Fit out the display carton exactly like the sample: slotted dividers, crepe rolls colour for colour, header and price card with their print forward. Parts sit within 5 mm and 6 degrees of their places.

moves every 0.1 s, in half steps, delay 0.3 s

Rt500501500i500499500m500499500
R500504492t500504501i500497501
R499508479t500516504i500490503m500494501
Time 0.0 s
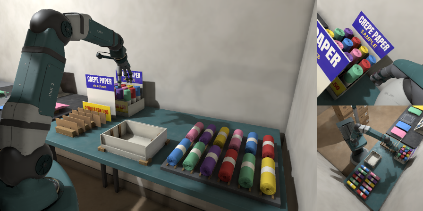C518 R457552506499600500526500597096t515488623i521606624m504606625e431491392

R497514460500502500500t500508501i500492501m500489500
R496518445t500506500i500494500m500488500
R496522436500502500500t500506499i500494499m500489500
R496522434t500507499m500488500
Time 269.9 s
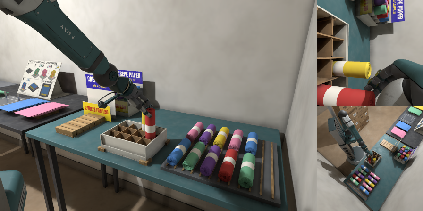C518 R492565433565576501501498600033t515523624i522570625m504571626e417467351

R497510501
R499510502
R500508500
R500508500
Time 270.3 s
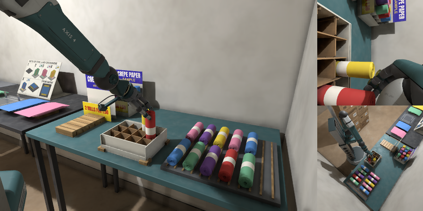C518 R492568433565576501501498600033t516523624i522570625m504570625e418467353

R500506500
R500506500
R500506500
R500506500
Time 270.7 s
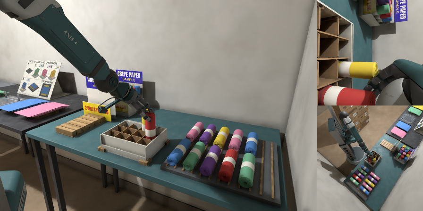C518 R492570433564576501501498600033t516523624i522570625m504570625e419468354

R499508502
R500508500
R500508500
R500506500t500518496
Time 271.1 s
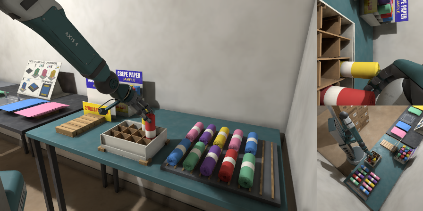C518 R492571433565576501501498600033t516523624i522570625m504570625e419468354

R500500500
hold
hold
hold
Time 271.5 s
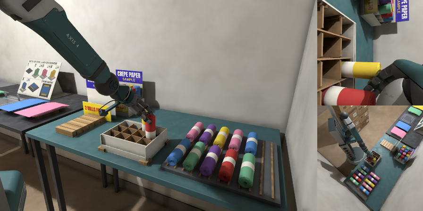C518 R492572433565576501501498600033t515523624i522570625m504570625e420469355

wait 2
Rt501516497i499491498m500494498
R498500499t500507499i500496499m500497499
Rt500499500i500501500m500501500
Rt500497500i500503500m500503500
Rt500496500i500505500m500505500
Rt500496500
hold
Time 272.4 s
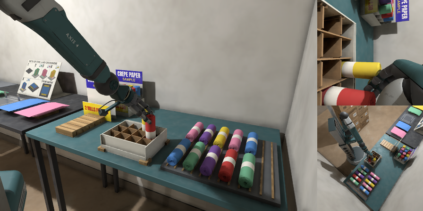C518 R492572433565576501501498600035t515521625i522571625m504571625e420469355

Rt500499500
Ri500501500m500501500
R500492500
R502484501
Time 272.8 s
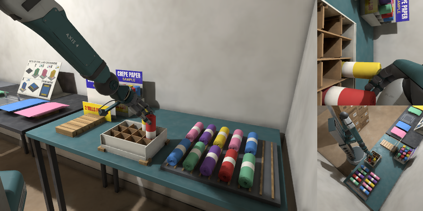C518 R492572433565576501501498600044t515517625i522575625m504576625e420469355

R500474500
R500466500
R498460499
R498462499
R500474500
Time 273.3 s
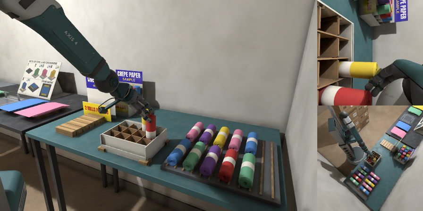C518 R492569433565576501501498600044t515517625i522576625m504577625e418468353

hold
hold
hold
R507500495502506504500
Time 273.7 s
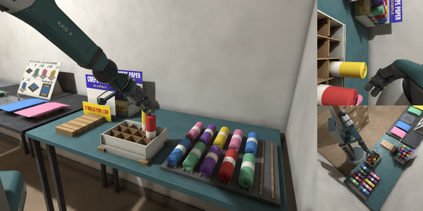C518 R492562433565576501501498600044t515517625i522576625m504577625e415466350

R516500488505512507500
R527500481509520512500
R535500476512524516500
R538500474513526517500
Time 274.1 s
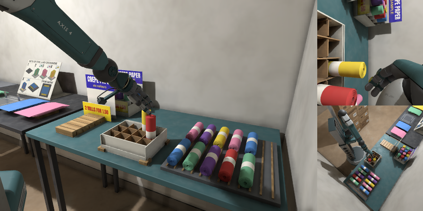C518 R492561432564577501502497600044t515517625i522576625m504577625e415466350

R538500474514526515500
R538500474514528515500
R538500474513528517500
R538500474514528515500
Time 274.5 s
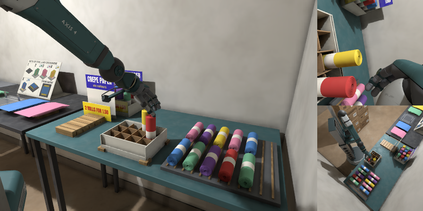C518 R498562428555583497519491598044t515517625i522576625m504577625e417467349

R539500472514528515500
R539498472514528515500
R539498472515528514500
R539500472515528514500
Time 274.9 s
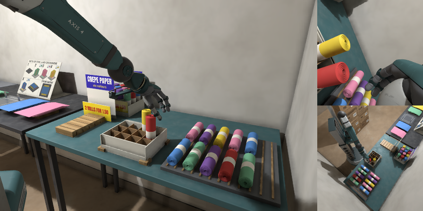C518 R506562423544590496539484591044t515517625i522576625m504577625e420467349

R539500472515528514500i499501500
R540502470515528514500
R540502470515528514500
R539504469516528512500
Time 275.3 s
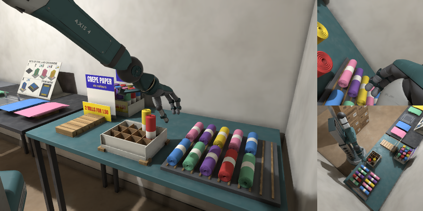C518 R513562417533594499559480579044t515517625i522576625m504577625e423468349

R539504469516528512500
R540506468516528512500
R541508466516528512500
R541508466516528512500
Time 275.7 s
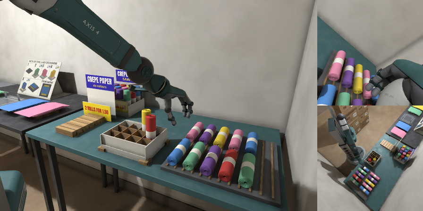C518 R521563412524597504575479562045t515517625i521577625m504577625e427469349

R541508466516528512500
R540510468517528510500
R541510466517528510500
R541514466517528510500
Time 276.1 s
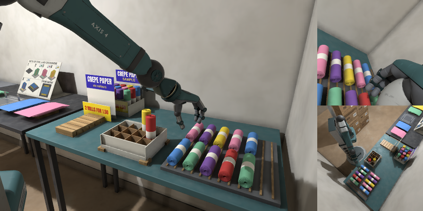C518 R529564406517598512588480543045t515517625i521577625m504577625e431471348

R542514467517528510500
R543516465517528510500
R543516465517528510500
R543518462518528508500
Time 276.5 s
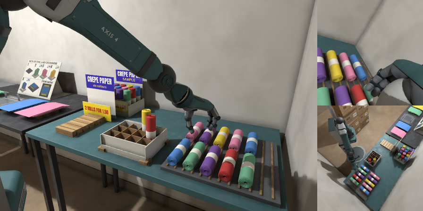C518 R537566400512597522596483522045t515517625i521577625m504577625e437473348

R544518463517528507500
R545520462517528507500
R545520462518528508500
R545520462518528508500
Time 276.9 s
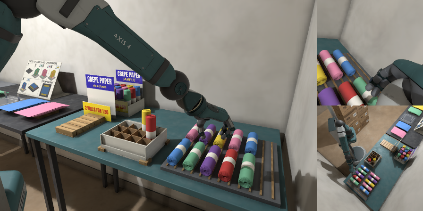C518 R546570393510594532599489500045t515517625i521577625m504577625e443476347

R544520463518528508500
R544522463519528507500
R543524462519528507500
R542538464518526506500
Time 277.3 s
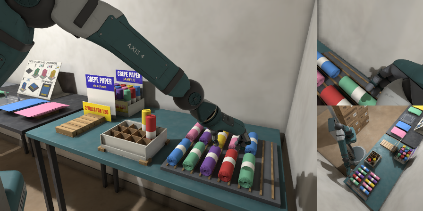C518 R555574386512590542598497479045t515517625i521577625m504577625e450481346

R537552468515524506500
R524554479510514503500
R508544491
R499524497
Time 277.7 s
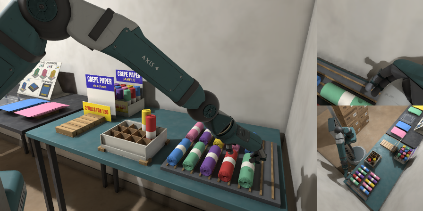C518 R565579380517584551591506460045t515517625i521577625m504577625e457486345

hold
hold
R498500499
hold
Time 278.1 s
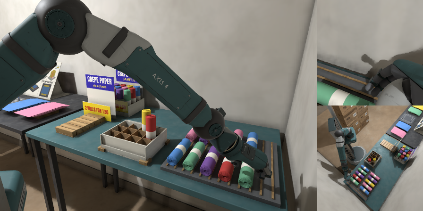C518 R568588377519583553588510454045t515517625i521577625m504577625e462492345

R501504498
R502510497
R502512497500500500500
R502510497
R501510498
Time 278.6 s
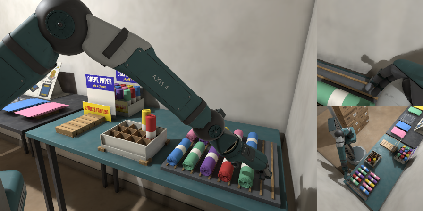C518 R568589377519583553588510454045t515517625i521577625m504577625e462492345

R501512498
R500512500
R500512500
R500510500
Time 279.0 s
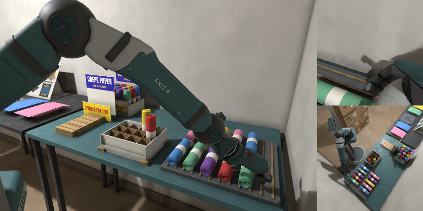C518 R568592377519583553588509454045t515517625i521577625m504577625e463493345

R500510500
R500510500
R500510500
R500512500
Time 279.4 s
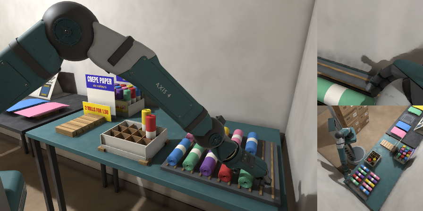C518 R568594377519583553588509454045t515517625i521577625m504577625e464494345

R500512500
R500510500
hold
hold
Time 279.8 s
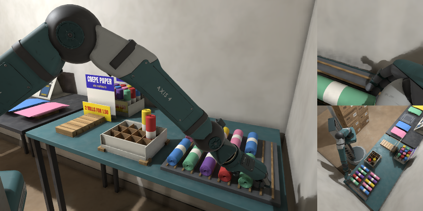C518 R568596377519583553588509454045t515517625i521577625m504577625e465495345

hold
Rt500506500i500496500m500495500
hold
Ri500496500m500495500
Rt500499500i500496500m500495500
Rt500499500i500496501m501500500
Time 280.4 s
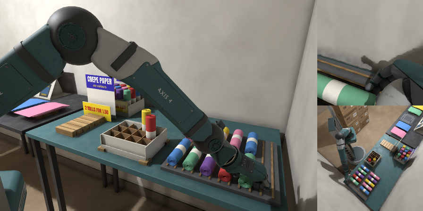C518 R568597377519583553588509454043t515518625i521576625m504576625e465496345

hold
Rt500507499i500499500m500498499
Rt501514497i500495498m500495498
R500502500t501516497i500493498m500494499
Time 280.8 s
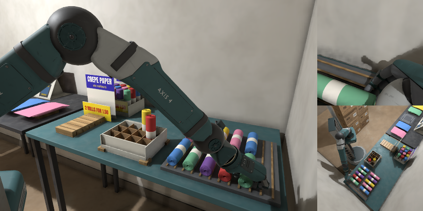C518 R568597377519583553588509454037t515520625i521571625m504571626e465496345

Rt501513497
Rm500494499
R500498500
R500492500
R500486500
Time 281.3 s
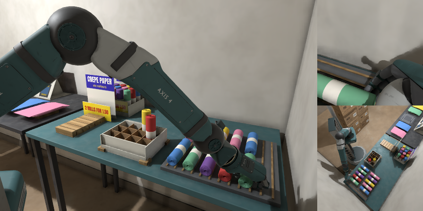C518 R568597377519583553588509454034t515522624i521571625m504571626e465496345

R500478500
R501472498
R501470498
R501470498
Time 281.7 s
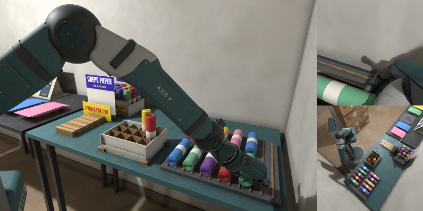C518 R568595377519583553588509454033t515523624i521571625m504571626e465495345

R500472500
R500476500
R500486500
hold
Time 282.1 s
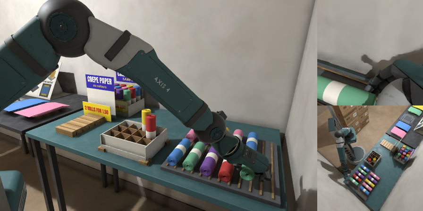C518 R568589376519583553588509454033t515523624i521571625m504571626e463493344

hold
R490486506497496498500
R480472511493488496500
R468454519487482495500
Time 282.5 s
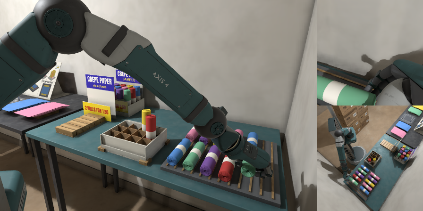C518 R568587376519583553588509454033t516523624i521571625m504571626e461491344

R462444522483476493500
R458436524482474492500t500513497i500492498m500493498
R457438526482474492500t500514497i500491498
R457442530482474492500t500515497
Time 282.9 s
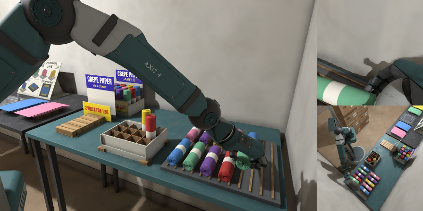C518 R564580379517586549592504462033t516523624i521571625m504571626e457487344

R457446530482474492500t500516497i500491498
R459448527482474492500m501493498
R460452525482476492500t501517496i499490498m501492498
R463458525482476492500
